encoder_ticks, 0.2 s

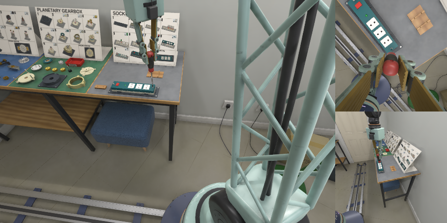R joints -5 18 108 0 54 166, 676 62 217, 0 0 -100, 33 -94 0, 31. Torso joints 18. Base. Camera 52 186 591, 61 -20 -77, -32 -95 0
1986,2254,3279,2048,2661,3941,31,18,0,0,2048

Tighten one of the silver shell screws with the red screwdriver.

1986,2251,3277,2048,2665,3918,22,18,0,0,2048
